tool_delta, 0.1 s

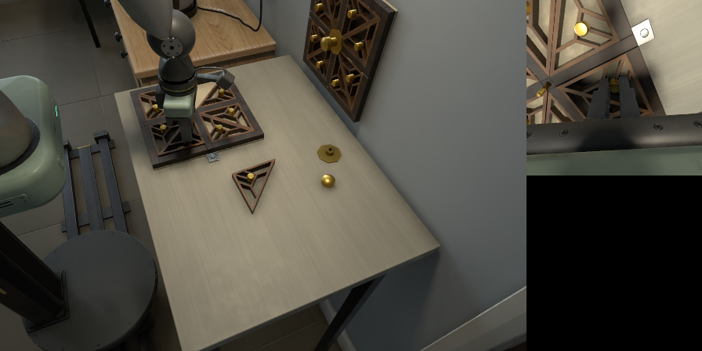R -140 545 537, -2 100 1, 2 1 -100, 11. Camera 1403, 3 79 62, 100 -4 0

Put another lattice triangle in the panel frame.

R500500505500501500489
